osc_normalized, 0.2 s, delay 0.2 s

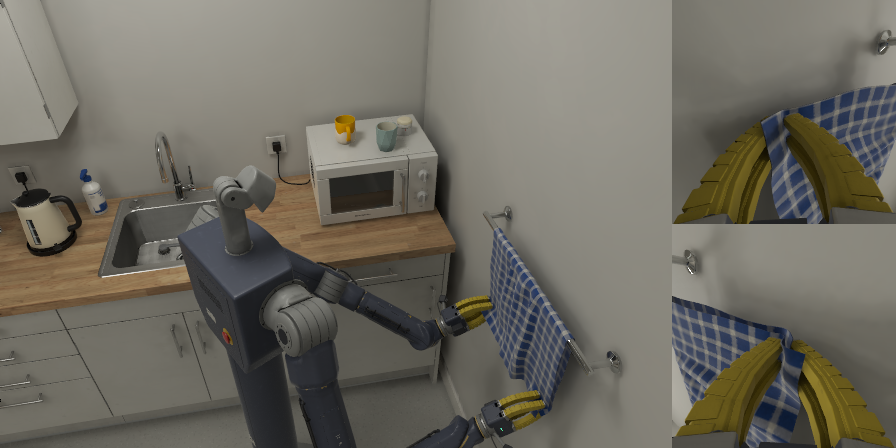R 513 -597 946, 77 -45 45, 39 -22 -89, 1. L 691 -288 944, 79 -44 43, -37 21 90, 1. Camera -364 -940 2176, 46 64 -61, 79 -61 -5

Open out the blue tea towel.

[-0.007, 0.006, 0.009, 0.004, 0.011, 0.010, 0.17, 0.000, 0.000, 0.000, 0.000, 0.000, 0.000, 0.96]
